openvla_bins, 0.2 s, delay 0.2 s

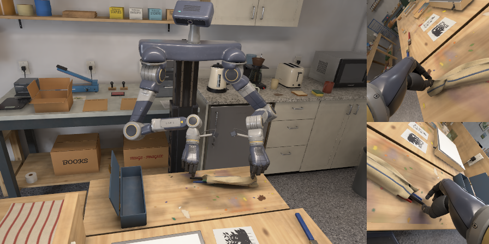R 46 238 1194, -5 90 43, -10 43 -90, 8, tips 15 30 124, 15 63 125, 6 44 75, -10 40 66, -21 39 59. L 309 240 1150, -5 90 44, -11 -44 89, 0, tips 14 -39 125, 17 -52 126, 6 -45 63, -10 -43 56, -22 -42 51. Base. Camera 777, 5 -90 -44

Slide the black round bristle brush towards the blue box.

128 131 129 128 128 128 22 128 128 128 128 128 128 128 128 128 128 128 128 128 128 128 128 128 128 128 128 128 0 128 128 128 128 128 128 128 128 128 128 128 128 128 128 128 128 128 128
